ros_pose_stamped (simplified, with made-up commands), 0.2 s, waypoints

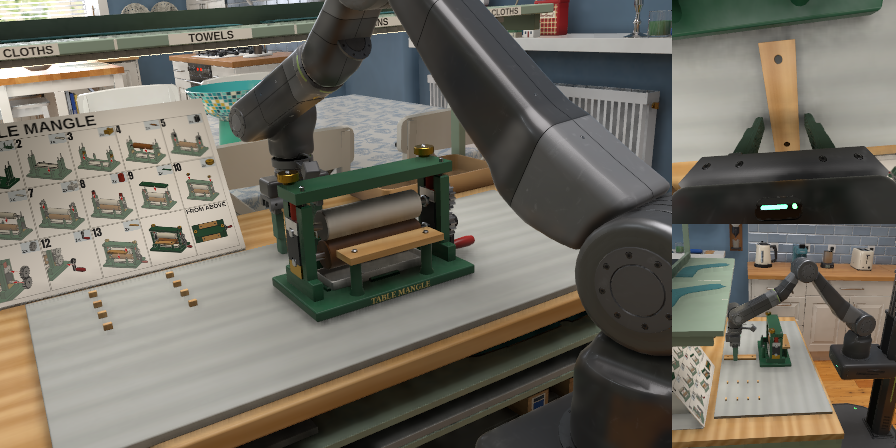R 698 57 809, 0 0 -100, 2 100 0, 58. Base. Camera -240 480 1184, 84 -44 -32, -49 -87 -7
pose: {position: {x: 0.6976, y: 0.0571, z: 0.8092}, orientation: {x: -0.010, y: -1.000, z: 0.000, w: 0.001}}
gripper: {position: 0.0577}
base: {forward: 0.0000, left: 0.0000, turn_left: 0.000}

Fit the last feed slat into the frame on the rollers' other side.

pose: {position: {x: 0.6976, y: 0.0573, z: 0.8091}, orientation: {x: -0.007, y: -1.000, z: 0.005, w: 0.002}}
gripper: {position: 0.0537}
base: {forward: 0.0002, left: -0.0007, turn_left: 0.000}
